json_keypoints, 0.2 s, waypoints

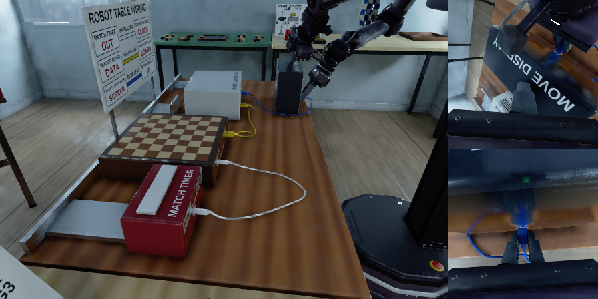R 475 -115 818, 51 0 -86, 1 -100 0, 14. L 542 -90 957, 26 -55 -79, -33 72 -61, 0. Base. Camera 630 1035 1216, 12 -86 -50, -99 -14 -1
{"right": {"points": [413.9, -116.0, 921.5, 475.2, -98.5, 818.5, 475.5, -132.3, 818.4]}, "left": {"points": [510.8, -23.5, 1051.9, 538.2, -82.8, 950.7, 544.8, -97.2, 962.9]}, "base": [0.0, 0.0, 0.000]}

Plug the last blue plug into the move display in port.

{"right": {"points": [414.9, -115.9, 921.1, 476.0, -90.3, 817.9, 476.4, -140.2, 817.9]}, "left": {"points": [511.2, -23.4, 1035.8, 537.2, -79.8, 932.6, 544.0, -94.5, 944.3]}, "base": [0.1, 0.0, 0.000]}
